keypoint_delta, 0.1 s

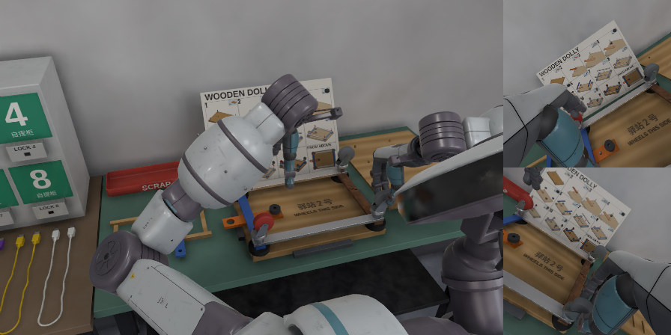R 320 643 808, 0 100 0, -25 0 97, 23, tips 21 30 153, 30 73 156, 6 73 155. L 55 559 816, 0 100 0, 25 0 -97, 119, tips 21 14 152, 30 -130 154, 6 -130 154. Base. Camera 771, -1 57 82, 100 3 0

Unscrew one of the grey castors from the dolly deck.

R500500499499501505501501496t500500500i500500499m500496500 L500500500 B500500500
